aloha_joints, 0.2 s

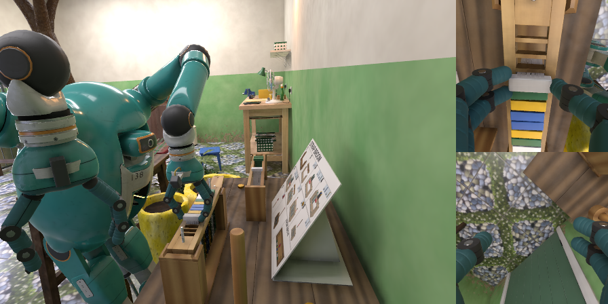R joints 80 125 -62 121 114 -84 -29, 310 -462 294, 0 0 -100, 68 74 0, 84, tips 0 -51 145, 12 50 147, -12 50 147. L joints 136 8 -106 83 -58 60 -88, 360 -168 179, 3 1 -100, -100 -5 -3, 38, tips 0 27 145, 12 -29 147, -12 -28 146. Torso joints 451. Base. Camera 589 -726 504, -21 94 -28, 98 20 -6
[2.374, 0.142, -1.844, 1.454, -1.010, 1.043, -1.536, 0.30, 0.000, 0.027, 0.145, 0.012, -0.029, 0.147, -0.012, -0.028, 0.146, 1.395, 2.176, -1.084, 2.105, 1.989, -1.466, -0.505, 0.66, 0.000, -0.051, 0.145, 0.012, 0.050, 0.147, -0.012, 0.050, 0.147, 0.451, 0.000, 0.000, 0.000]

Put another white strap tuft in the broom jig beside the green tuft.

[2.374, 0.142, -1.844, 1.454, -1.010, 1.043, -1.536, 0.29, 0.000, 0.028, 0.145, 0.012, -0.030, 0.147, -0.012, -0.029, 0.146, 1.395, 2.176, -1.084, 2.105, 1.989, -1.466, -0.505, 0.67, 0.000, -0.051, 0.145, 0.012, 0.050, 0.146, -0.012, 0.051, 0.146, 0.451, 0.000, 0.000, 0.000]
